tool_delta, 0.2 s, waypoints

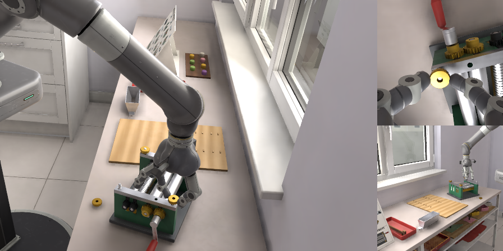R 35 703 743, 0 100 0, -81 0 59, 25, tips 0 -26 176, 30 101 173, 0 23 178, -30 101 173. Base. Camera 858, 6 54 84, 99 -10 0

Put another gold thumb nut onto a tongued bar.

R500500503500500500485t500505499i500500500m500493498r500500500 B500500500
